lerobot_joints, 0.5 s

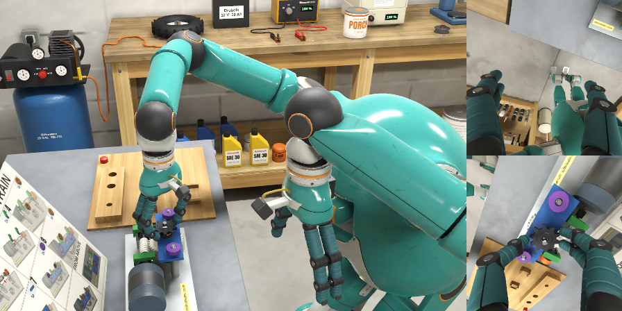R joints 141 51 -98 91 118 -82 45, 512 -57 99, 0 0 -100, 94 34 0, 47, tips 0 -33 146, 12 31 147, -12 31 147. L joints 136 89 -69 112 -56 111 -30, 394 266 228, 0 0 -100, 0 -100 0, 126, tips 0 75 145, 12 -74 147, -12 -74 147. Torso joints 383. Base. Camera 716 741 742, -35 -79 -51, -91 41 -1
{"right_j1.pos": 140.8, "right_j2.pos": 50.5, "right_j3.pos": -97.7, "right_j4.pos": 90.9, "right_j5.pos": 117.9, "right_j6.pos": -82.3, "right_j7.pos": 44.6, "right_grip.pos": 37, "right_thumb_x.pos": 0.0, "right_thumb_y.pos": -32.7, "right_thumb_z.pos": 145.7, "right_index_x.pos": 11.5, "right_index_y.pos": 31.4, "right_index_z.pos": 146.7, "right_middle_x.pos": -11.5, "right_middle_y.pos": 31.1, "right_middle_z.pos": 147.0, "left_j1.pos": 136.4, "left_j2.pos": 89.4, "left_j3.pos": -69.5, "left_j4.pos": 111.5, "left_j5.pos": -56.5, "left_j6.pos": 111.0, "left_j7.pos": -30.0, "left_grip.pos": 100, "left_thumb_x.pos": 0.0, "left_thumb_y.pos": 75.1, "left_thumb_z.pos": 145.4, "left_index_x.pos": 11.5, "left_index_y.pos": -74.1, "left_index_z.pos": 146.5, "left_middle_x.pos": -11.5, "left_middle_y.pos": -74.1, "left_middle_z.pos": 146.5, "t1.pos": 383.4, "forward.pos": 0.0, "left.pos": 0.0, "turn_left.pos": 0.0}

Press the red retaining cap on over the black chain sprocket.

{"right_j1.pos": 142.3, "right_j2.pos": 51.9, "right_j3.pos": -96.3, "right_j4.pos": 89.7, "right_j5.pos": 119.1, "right_j6.pos": -85.5, "right_j7.pos": 43.2, "right_grip.pos": 40, "right_thumb_x.pos": 0.0, "right_thumb_y.pos": -34.1, "right_thumb_z.pos": 145.7, "right_index_x.pos": 11.5, "right_index_y.pos": 33.6, "right_index_z.pos": 146.7, "right_middle_x.pos": -11.5, "right_middle_y.pos": 32.5, "right_middle_z.pos": 147.0, "left_j1.pos": 136.4, "left_j2.pos": 89.4, "left_j3.pos": -69.5, "left_j4.pos": 111.5, "left_j5.pos": -56.5, "left_j6.pos": 111.1, "left_j7.pos": -29.9, "left_grip.pos": 100, "left_thumb_x.pos": 0.0, "left_thumb_y.pos": 75.1, "left_thumb_z.pos": 145.4, "left_index_x.pos": 11.5, "left_index_y.pos": -74.1, "left_index_z.pos": 146.5, "left_middle_x.pos": -11.5, "left_middle_y.pos": -74.1, "left_middle_z.pos": 146.5, "t1.pos": 383.4, "forward.pos": 0.0, "left.pos": 0.0, "turn_left.pos": 0.0}
